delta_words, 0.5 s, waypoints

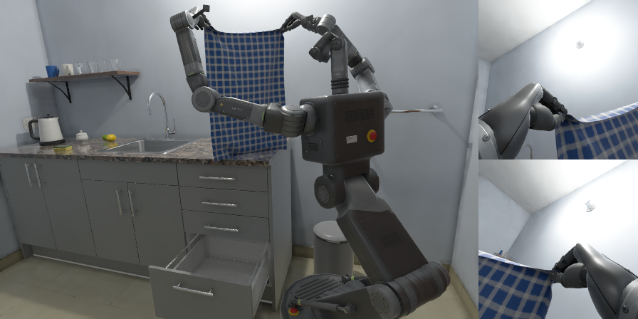R 243 -286 1538, -74 38 56, -18 -91 38, 0, tips 15 41 125, 20 53 126, 4 48 126, -12 47 122, -28 49 109. L -129 -287 1361, 41 34 85, 22 87 -45, 0, tips 15 -41 124, 26 -48 125, 5 -48 126, -13 -47 122, -28 -49 109. Camera 1250, -1 24 97, 100 6 0

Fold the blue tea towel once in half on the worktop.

R left 30 down 52 away 62 tipnear 3 tipright 1t502525489i499485494m500493497r500500500l500501500 L left 31 down 52 away 60 tipnear 3 ccw 3 tipleft 1 open 1t502478490i494510495m500507496r500500500l500499500
